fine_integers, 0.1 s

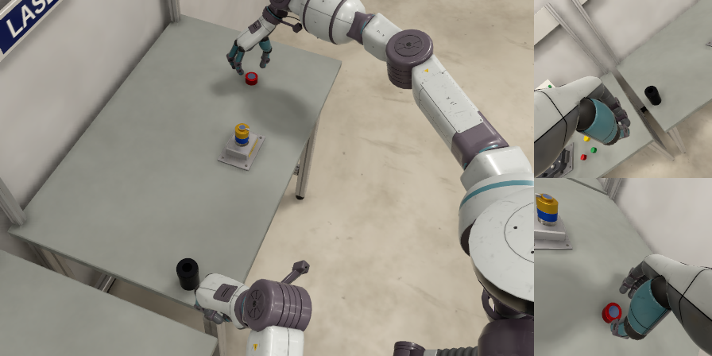R 804 -760 68, 0 0 -100, 83 56 0, 56, tips 22 20 153, 30 96 155, 5 96 155. L 617 111 233, 0 0 -100, -98 22 0, 0, tips 21 -51 153, 30 -66 154, 6 -64 154. Camera 479 463 1243, 11 -56 -82, -97 -25 4
80382,-75976,6761,-14663,-27736,31,5593,2150,1976,15318,3034,9578,15473,542,9642,15456,61708,11124,23269,19602,-24529,35,0,2096,-5094,15311,2971,-6621,15431,595,-6365,15388

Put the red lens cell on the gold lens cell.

80352,-76028,5664,-14667,-27742,37,5212,2150,2226,15318,2934,9378,15473,543,9558,15452,61686,11125,23279,19602,-24530,38,0,2127,-5296,15258,2957,-6398,15426,598,-6358,15379
